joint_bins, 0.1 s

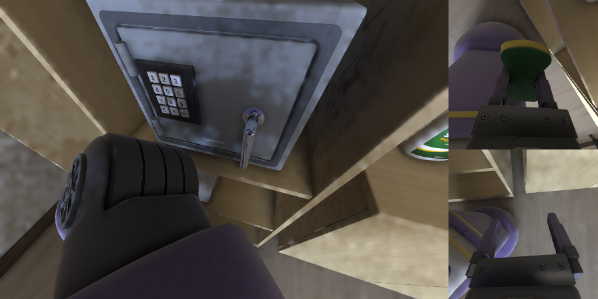R joints 54 73 -99 137 4 -38 -130, 272 -125 673, 46 42 -78, 72 -69 6, 68. L joints -34 18 -5 102 4 -52 -76, 101 227 484, 7 9 -99, 100 0 7, 35. Torso joints 210. Head 62 51. Camera 110 67 1125, 30 56 -77, 88 -48 0

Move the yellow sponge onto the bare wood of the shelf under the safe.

128 128 128 129 129 128 128 255 124 114 139 138 119 118 106 121 127 128 128
